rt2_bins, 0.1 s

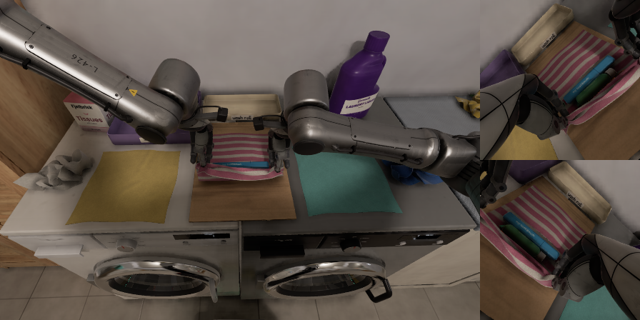R 520 -99 81, -35 -5 -94, 93 11 -35, 0, tips 18 46 132, 25 62 134, 6 64 135, -11 59 132. L 524 96 96, -36 5 -93, -92 12 36, 0, tips 18 -48 132, 26 -61 135, 6 -58 134, -11 -56 131. Base. Head 0 49. Camera 134 0 552, 66 0 -76, 0 -100 0

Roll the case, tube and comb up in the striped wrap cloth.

0 131 128 131 129 131 127 255 128 128 128 128 128 128 128 128 128 128 128 128 131 128 129 129 132 129 255 128 128 128 128 128 128 128 128 128 128 128 128 128 128 128 128 128
